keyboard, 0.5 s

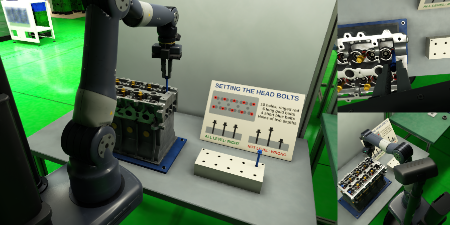R -4 355 963, 0 100 0, 98 0 -20, 12. Base. Camera 718, 1 48 88, 100 -1 0

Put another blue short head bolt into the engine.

> f40 x12
